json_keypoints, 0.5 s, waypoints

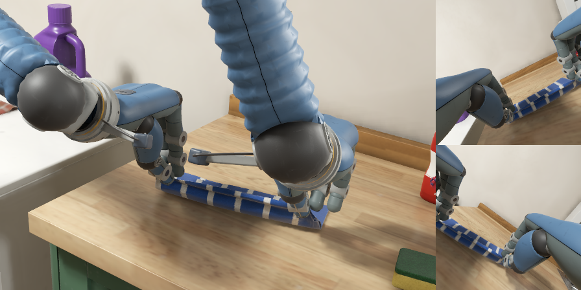R 724 -542 982, 41 7 -91, 89 19 41, 0, tips 26 62 198, 38 82 200, 7 79 198, -22 81 194. L 672 -311 980, 42 0 -91, -89 -19 -41, 0, tips 26 -63 198, 37 -83 201, 7 -82 198, -22 -81 194. Camera -45 -854 1428, 78 48 -41, 55 -83 6
{"right": {"points": [674.8, -551.3, 1091.0, 714.6, -544.4, 977.5, 732.4, -540.6, 985.8], "thumb": [25.9, 61.7, 198.0], "index": [37.6, 81.9, 200.4], "middle": [7.0, 79.1, 197.9], "ring": [-21.7, 80.8, 194.0]}, "left": {"points": [621.9, -310.6, 1089.4, 663.2, -312.6, 976.3, 681.1, -308.8, 984.5], "thumb": [25.7, -63.3, 197.7], "index": [37.2, -83.1, 200.8], "middle": [7.5, -81.5, 198.4], "ring": [-21.7, -81.1, 193.9]}}

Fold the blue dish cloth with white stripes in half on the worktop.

{"right": {"points": [651.3, -557.0, 1054.6, 690.1, -549.2, 940.9, 708.0, -545.3, 949.0], "thumb": [28.6, 86.6, 188.7], "index": [36.1, 66.5, 194.4], "middle": [7.4, 75.6, 196.0], "ring": [-21.7, 81.3, 194.0]}, "left": {"points": [598.4, -315.6, 1053.1, 639.1, -317.5, 939.8, 657.3, -313.5, 948.1], "thumb": [28.6, -87.4, 188.8], "index": [35.9, -66.3, 194.4], "middle": [7.8, -77.1, 196.2]}}
